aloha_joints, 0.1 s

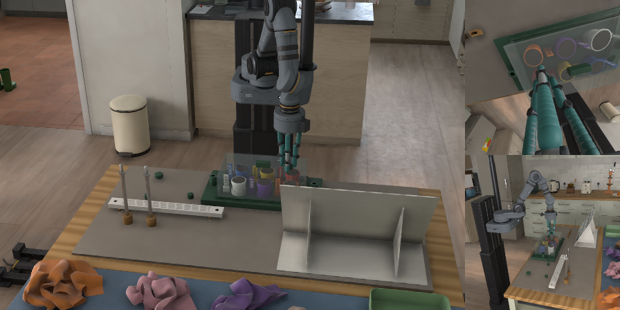R joints -16 -10 26 135 -6 23 -10, 450 157 136, 0 0 -100, 50 -86 0, 31. Torso joints 878. Base. Camera 2206 321 1141, -86 -17 -48, -19 98 -2
[-0.272, -0.176, 0.446, 2.358, -0.100, 0.395, -0.178, 0.24, 0.878, 0.000, 0.000, 0.000]

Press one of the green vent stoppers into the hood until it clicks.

[-0.272, -0.175, 0.459, 2.362, -0.094, 0.375, -0.173, 0.19, 0.878, 0.000, 0.000, 0.000]
